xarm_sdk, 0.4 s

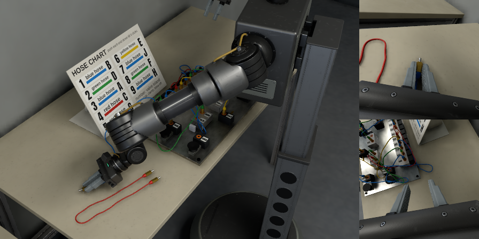R 384 -440 244, 20 54 -82, 94 -35 0, 40. L 526 462 15, 61 61 -50, 71 -71 0, 13. Base. Camera -115 1291 1232, 26 -70 -67, -93 -36 1
right.set_servo_cartesian([383.6, -440.2, 244.3, -179.7, -35.1, 69.6])
right.set_gripper_position(312)
left.set_servo_cartesian([525.8, 461.6, 14.7, -179.5, -60.1, 44.5])
left.set_gripper_position(104)
base.move(0.0, 0.0, 0.0)

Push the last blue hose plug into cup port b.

right.set_servo_cartesian([383.7, -440.4, 244.2, -179.7, -35.1, 69.6])
left.set_servo_cartesian([525.2, 442.6, 52.7, -179.5, -53.4, 42.6])
left.set_gripper_position(0)
